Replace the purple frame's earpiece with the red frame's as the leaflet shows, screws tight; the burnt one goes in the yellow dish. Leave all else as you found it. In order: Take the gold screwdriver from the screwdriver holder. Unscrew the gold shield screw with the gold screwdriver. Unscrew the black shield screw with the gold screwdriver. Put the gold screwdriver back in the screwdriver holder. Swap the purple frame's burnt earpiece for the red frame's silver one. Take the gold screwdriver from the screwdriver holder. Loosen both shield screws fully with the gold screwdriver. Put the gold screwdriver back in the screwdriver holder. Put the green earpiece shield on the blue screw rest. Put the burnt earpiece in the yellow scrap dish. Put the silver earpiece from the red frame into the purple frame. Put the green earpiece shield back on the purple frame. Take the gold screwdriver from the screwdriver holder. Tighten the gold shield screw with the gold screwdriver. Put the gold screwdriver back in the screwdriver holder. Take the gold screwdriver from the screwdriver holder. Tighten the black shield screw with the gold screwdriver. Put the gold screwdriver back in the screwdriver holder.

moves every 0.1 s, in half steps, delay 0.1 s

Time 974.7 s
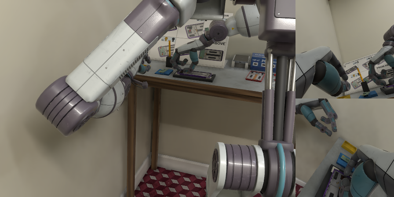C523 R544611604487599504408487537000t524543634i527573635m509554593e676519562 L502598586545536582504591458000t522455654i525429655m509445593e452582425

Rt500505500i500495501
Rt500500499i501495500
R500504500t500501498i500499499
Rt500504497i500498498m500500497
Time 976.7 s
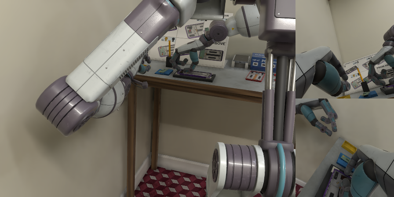C523 R544611604487599504408487537003t524542633i527576635m508554592e676519562 L502598586545536582504591458000t522455654i525429655m509445593e452582425

R500498500i499501502
R497494500
R497490500i500500501
R500490500500504500500i500498500
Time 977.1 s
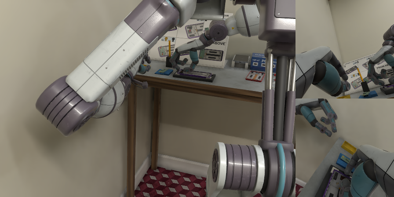C523 R544610604488599504408487537004t524542633i526578637m508554593e676518562 L502598586545536582504591458000t522455654i525429655m509445593e452582425

R500492500498512499500i500498499
R501494498498520499500
R501492498498524499500i500499499
R501494498498526499500
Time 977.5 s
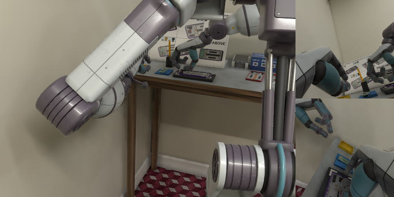C523 R544608604489599505413488547003t524542633i526576636m508554593e678521561 L502598586545536582504591458000t522455654i525429655m509445593e452582425

R500496500498526499500
R500500500498528499500
R502500501498530499500
R501500498500532497500
